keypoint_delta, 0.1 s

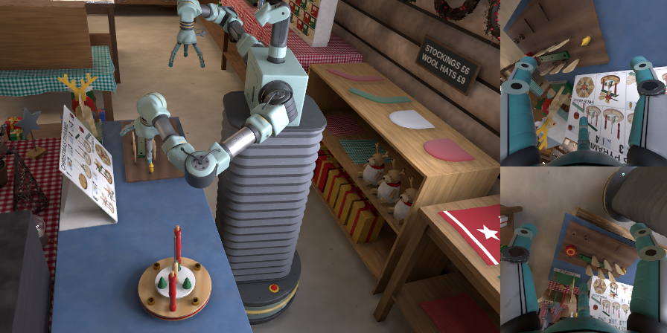R -218 727 1774, 0 100 0, 17 0 -99, 142, tips 0 -82 147, 71 41 147, -71 41 147. L -309 849 1272, -24 87 44, 35 49 -79, 142, tips 0 82 147, 71 -41 147, -71 -41 146. Base. Camera 1066, 6 59 81, 99 -10 0

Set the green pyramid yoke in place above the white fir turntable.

R500500500i500500500m500500500 L479510570501501516485488500t500500500i500500500m500500500 B500500500
